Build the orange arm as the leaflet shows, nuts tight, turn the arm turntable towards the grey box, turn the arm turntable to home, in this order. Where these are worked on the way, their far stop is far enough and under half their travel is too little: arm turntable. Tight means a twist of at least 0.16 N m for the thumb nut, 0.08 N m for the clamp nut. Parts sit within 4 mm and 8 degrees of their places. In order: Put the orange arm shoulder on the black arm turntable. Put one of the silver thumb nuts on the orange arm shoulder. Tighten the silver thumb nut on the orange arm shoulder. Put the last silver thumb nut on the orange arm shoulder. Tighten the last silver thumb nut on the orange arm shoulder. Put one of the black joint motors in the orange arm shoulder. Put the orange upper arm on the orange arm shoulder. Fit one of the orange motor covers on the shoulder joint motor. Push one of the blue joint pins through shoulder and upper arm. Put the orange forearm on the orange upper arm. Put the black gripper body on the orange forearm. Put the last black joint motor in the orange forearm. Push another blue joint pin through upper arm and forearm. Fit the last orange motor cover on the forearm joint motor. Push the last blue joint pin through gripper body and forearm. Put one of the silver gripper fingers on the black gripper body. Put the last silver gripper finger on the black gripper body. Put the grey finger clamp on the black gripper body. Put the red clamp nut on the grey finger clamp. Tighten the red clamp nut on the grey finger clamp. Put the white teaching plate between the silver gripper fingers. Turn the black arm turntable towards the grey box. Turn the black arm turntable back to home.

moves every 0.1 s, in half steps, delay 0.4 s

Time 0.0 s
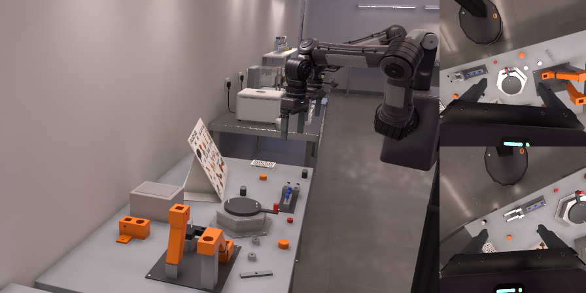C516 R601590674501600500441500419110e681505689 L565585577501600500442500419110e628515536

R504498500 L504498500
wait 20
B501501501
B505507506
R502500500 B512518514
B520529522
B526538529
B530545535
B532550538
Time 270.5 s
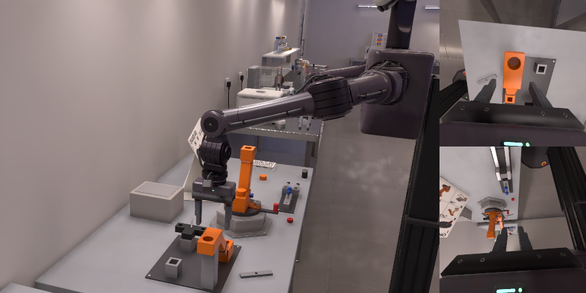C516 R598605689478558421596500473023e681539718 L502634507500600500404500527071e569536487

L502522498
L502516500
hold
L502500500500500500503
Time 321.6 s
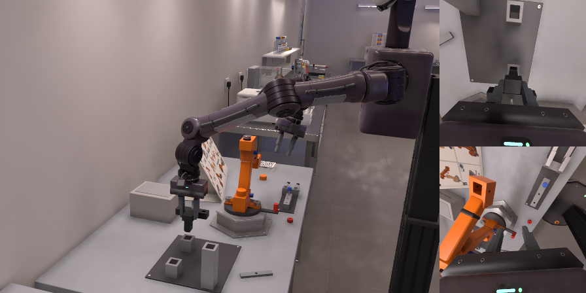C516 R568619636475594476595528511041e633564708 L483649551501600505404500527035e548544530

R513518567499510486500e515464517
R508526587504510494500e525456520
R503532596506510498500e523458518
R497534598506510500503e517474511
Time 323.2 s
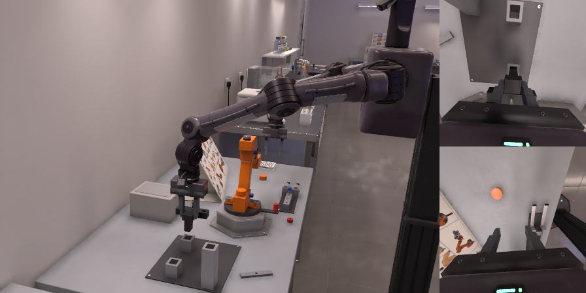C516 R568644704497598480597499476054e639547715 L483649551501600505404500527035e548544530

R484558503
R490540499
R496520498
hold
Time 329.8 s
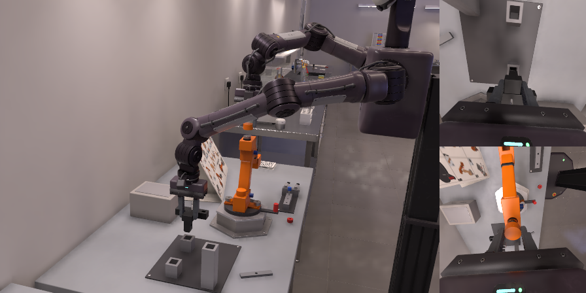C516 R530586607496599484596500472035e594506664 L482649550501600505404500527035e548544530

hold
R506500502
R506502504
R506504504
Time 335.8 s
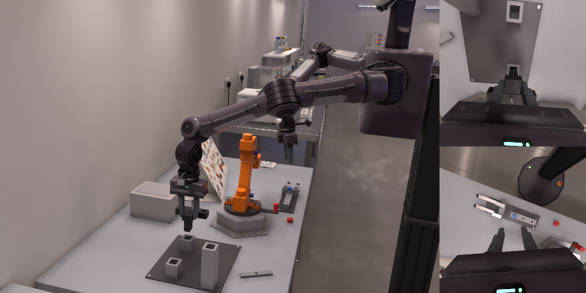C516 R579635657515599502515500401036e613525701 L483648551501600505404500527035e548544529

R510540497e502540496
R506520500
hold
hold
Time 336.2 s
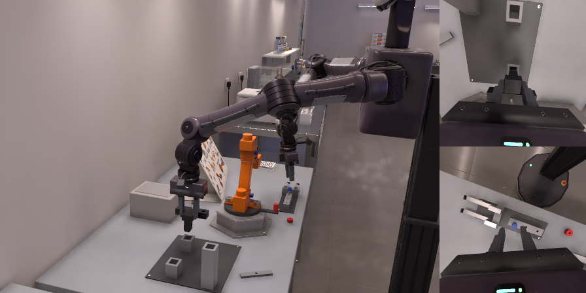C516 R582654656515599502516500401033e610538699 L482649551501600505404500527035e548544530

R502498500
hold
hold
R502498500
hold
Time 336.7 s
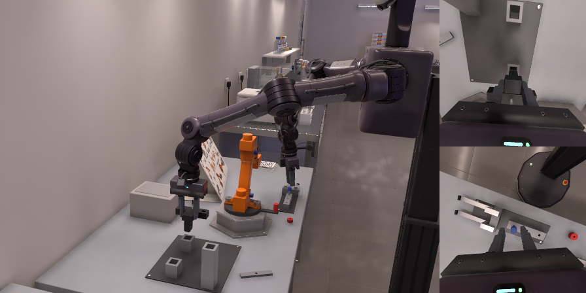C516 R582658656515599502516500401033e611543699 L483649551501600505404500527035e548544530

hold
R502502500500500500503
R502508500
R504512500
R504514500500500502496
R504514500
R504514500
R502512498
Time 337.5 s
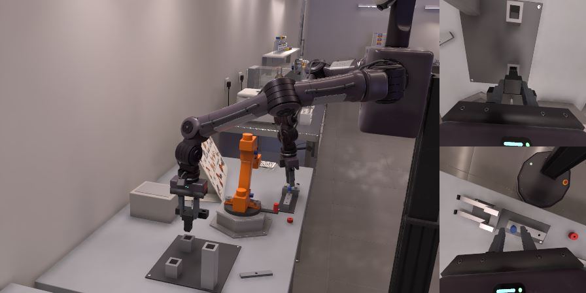C516 R582659656515599502516500401033e610543699 L483649551501600505404500527035e548544530

R502508498
hold
hold
R504500500500500500465
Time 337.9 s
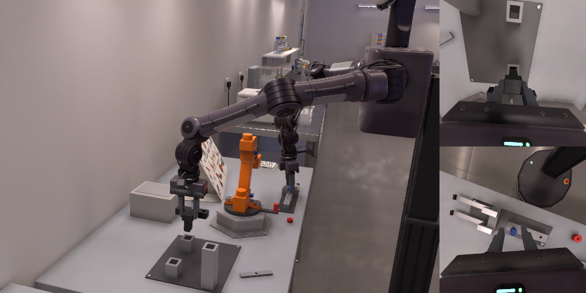C516 R582663656514599502516500401036e610546698 L483649551501600505404500527035e548544530

hold
hold
hold
hold
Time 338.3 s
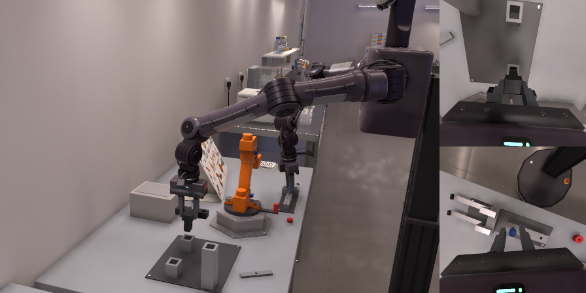C516 R582664655514599502516500401029e610546698 L482649551501600505404500527035e548544530

hold
R504486502 L508484505
R504472502 L509468511
R502460500 L511452517
R502452500500500502500e501470508 L513440521
R498458500501502508500 L514430523
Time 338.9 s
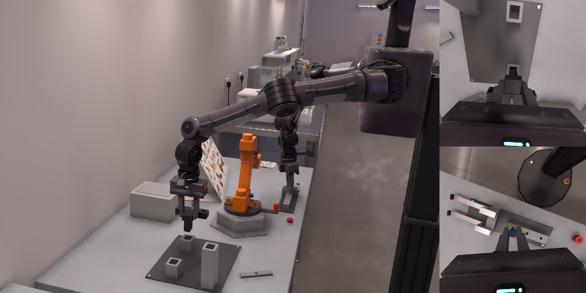C516 R582664655514599502516500401015e610546697 L483649551501600505404500527035e548544530

R494470498501504516500 L518424527
R490480495500506522500 L518424533
R490484495502506524500 L519426536
R490486495502504524500 L521428540
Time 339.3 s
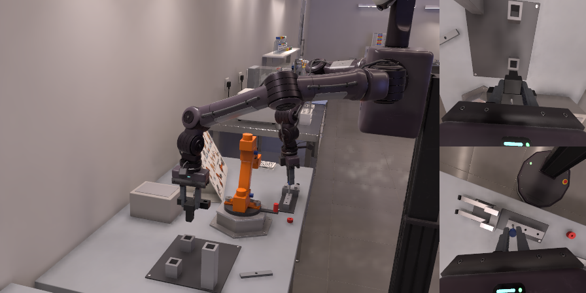C516 R582656655514599502516500401015e611541700 L484639554501600505404500527035e548538526

R490486495500504524500 L523430544e499464516
R490486495500504524500 L525434548e501460520
R490486495502506524500 L526436550e502458524
R490486495502506524500 L528442550e502466526
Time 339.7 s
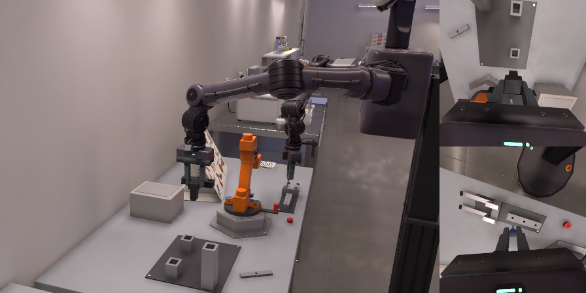C516 R580650654499600503511503401015e615539704 L487623561501600505404500527035e549529523

R488482495502504524500 L528444554e502466532
R488484493500504524500 L532450556e501466536
R488484495500506524500 L532454560e503464540
R490486495502506524500 L532454560e505464542
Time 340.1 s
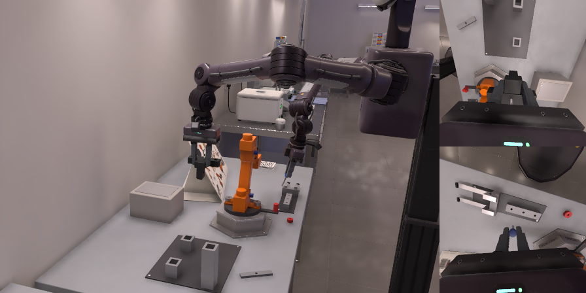C516 R577648653481598505507506400015e619538707 L491609571501600505404500527035e550520525

R488486493502504524500e517516509 L532454560e507470543
R488484493502504524500e527524512 L534458561e509470547
R488484493500504524500e523518510 L534460563e510472549
R490488495500504524500e520512507 L535464565e508482549
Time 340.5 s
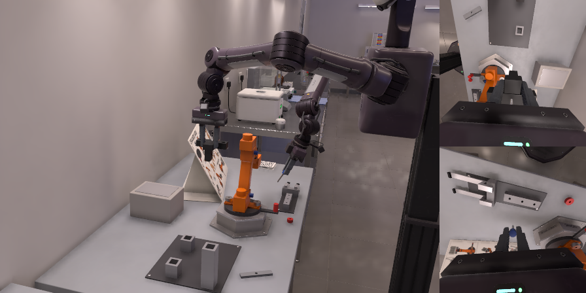C516 R574644652463593507502508400015e623538709 L497597584501600505404500527035e551512530

R492490495502506524500e514510505 L539472565e510482551
R494490496502506526500e500502500 L541480567e512480553
R494488496500504524500e477490490 L542486563e510490551
R492488497500504522500e455480479 L536494555
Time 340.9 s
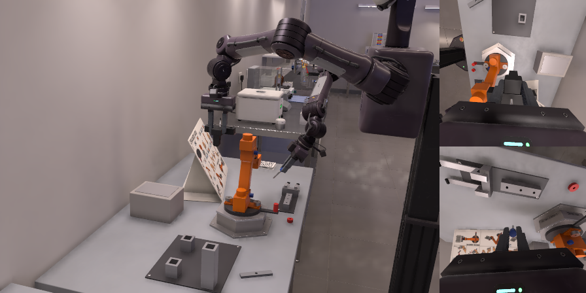C516 R571641651447584509496509400015e627542711 L504588598501600505404500527035e553504539

R492492493501502518500e461500479 L531498544
R492492493501502516500e495540490 L529502540
R496492496501504518500e513570493 L531504544502500500500
R498490502503506520500e503574482 L539508549
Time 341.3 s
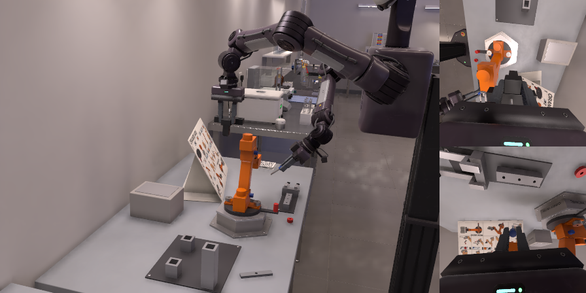C516 R569639650433573513491508401015e627543711 L512583614501600504404500527035e555500549

R496490502502506522500e490570471 L542514551
R494490496502504524500e495572466 L544516555
R493490487500504526500e534590476 L544520555
R495488492500506524500e585596492 L542518551
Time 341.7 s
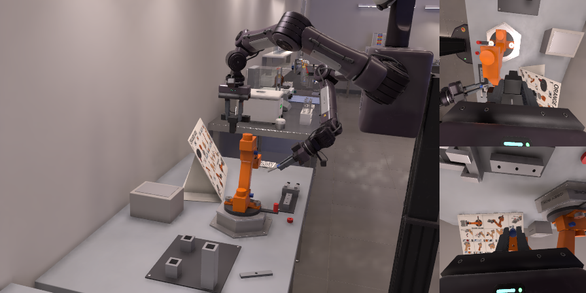C516 R568637649425564514487507401015e624549708 L518584624501600505404500527035e556501556

R498490500502506522500e597582495 L541516547
R498488500502504522500e585566488 L543520549
R494488498502504524500e572558479 L542528553
R494488498502506526500e560550472 L539542547
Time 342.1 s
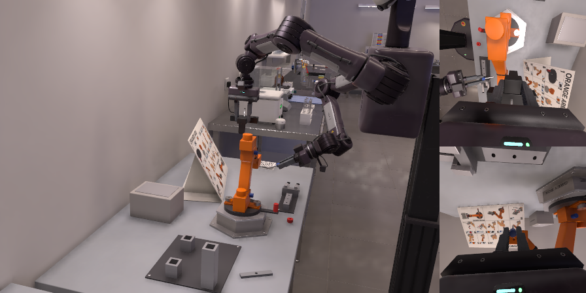C516 R566635649416551517483506402015e626566702 L528588637501600505404500527035e558503565

R494488496502506526500e550544470 L534556533
R494488494502504522500e540536471 L527560516
R496490494503504520500e532528474 L516558503
R498492494501504516500e522520478 L510548497
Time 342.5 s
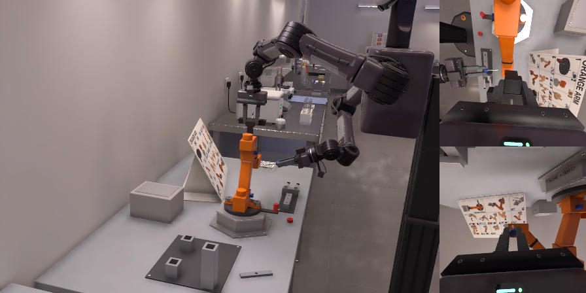C516 R565633649409536522478504403015e645582699 L537593649501600505404500527035e561508576

R498494496501502512500e515514485 L508536497
R500494498 L506520496
R502496498500500502500
hold
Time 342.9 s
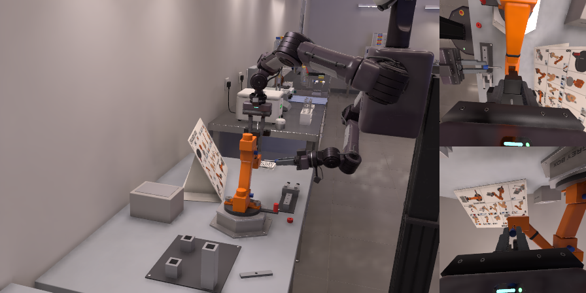C516 R564631649405520526474501403015e655591693 L542607655501600505404500527035e561515581

hold
hold
hold
R500500496 L500498496
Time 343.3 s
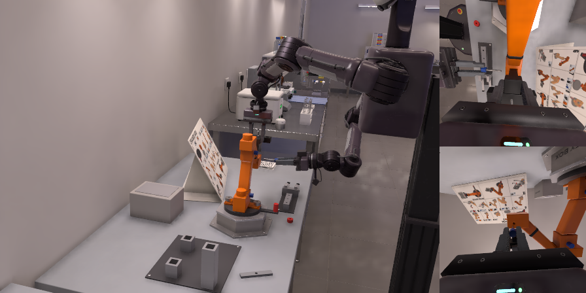C516 R564630649405514527473499404015e657593691 L543612655501600505404500527035e561518581

R500500494 L498498494
R500498494 L499498492
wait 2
L502498498
hold
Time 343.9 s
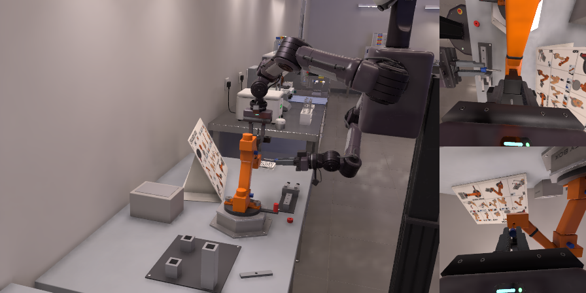C516 R564630649405514527473499404015e657593690 L543612654501600505404500527035e561518581

hold
L502500498
L504502500
L504504500
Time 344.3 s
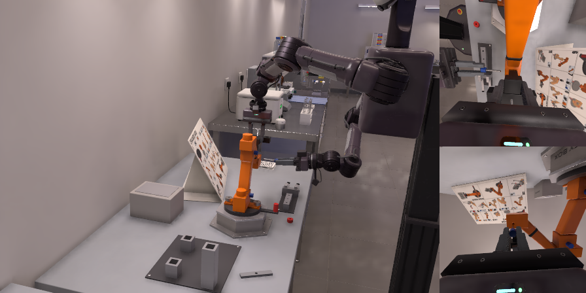C516 R564630648405514527473499404015e657593690 L542612654501600505404500527035e561518581

L504506500
L502508500
L502508498
L502506496
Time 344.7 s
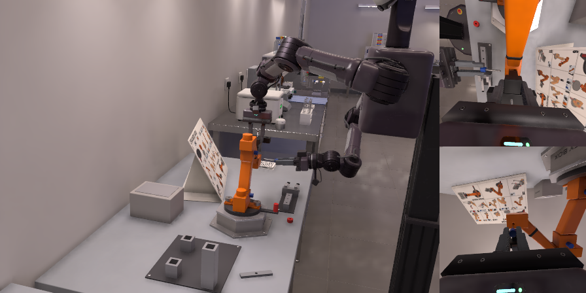C516 R564630648405514527473499404015e657593690 L543613655501600505404500527035e561519581

L502506496
L502508498
L502510498
L502510496
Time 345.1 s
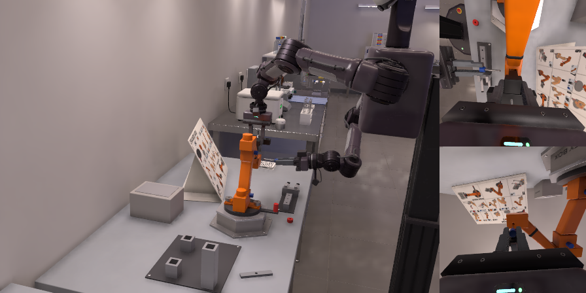C516 R564630648405514527473499404015e657593690 L543615655501600505404500527035e561520582

L502508496
L502508498
L502508498
L502508498
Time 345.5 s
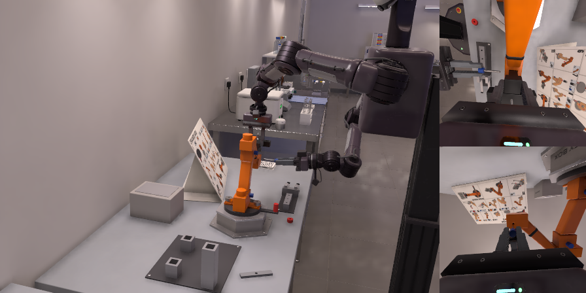C516 R564630648405514527473499404015e657593690 L543617655501600505404500527035e561521583

L500508496
L500510496
L500510496
L502512496
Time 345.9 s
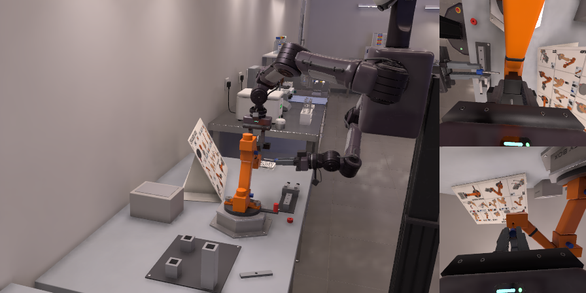C516 R564630648405514527473499404015e657593690 L543619655501600505404500527035e561523583

L500510496
L500498496500500500500
hold
hold
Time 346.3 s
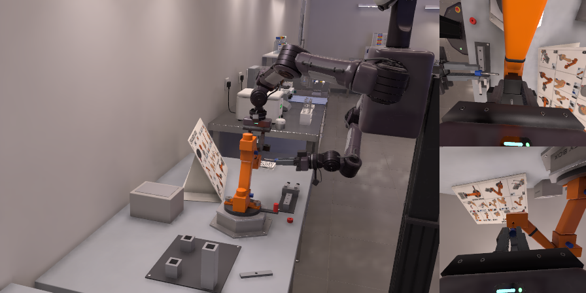C516 R564630648405514527473499404015e657593690 L543621655501600505404500526035e561524583

hold
hold
hold
L502496498502502500500
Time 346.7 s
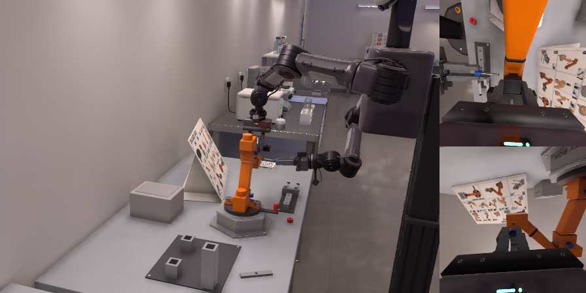C516 R564630648405514527473499404015e657593690 L543622655501600504404500526035e561525584

hold
L500500496
hold
L502502498
L502504498
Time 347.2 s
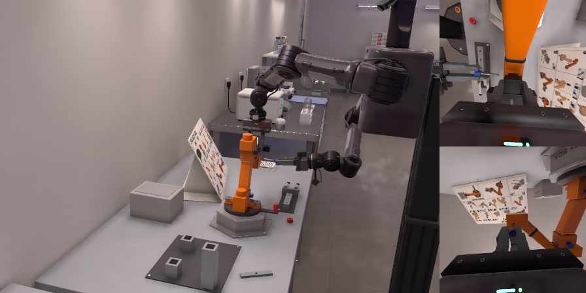C516 R564630648405514527473499404015e657593690 L543622655501600505404500527035e561524583

L502504498
L502506496
L500506496
L500508498
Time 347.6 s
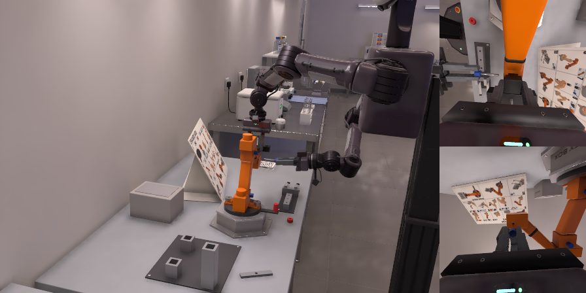C516 R564630648405514527473499404015e657593690 L543622655501600505404500527035e561525584

L500508498
L500510496
L500512496
L500512496
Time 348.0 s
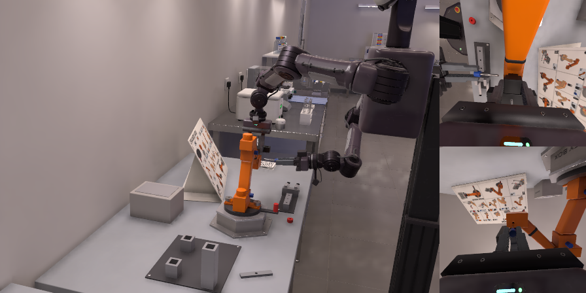C516 R564630648405514527473499404015e657593690 L543623655501600505404500527035e561525584

L500512496
L500512496
L500498496502500500500
hold
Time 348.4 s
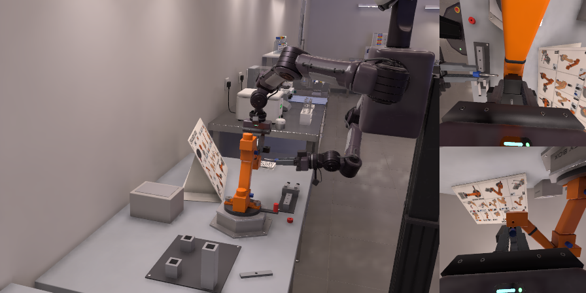C516 R564630648405514527473499404015e657593690 L543623655501600504404500526035e562526584

hold
hold
L504496496
hold
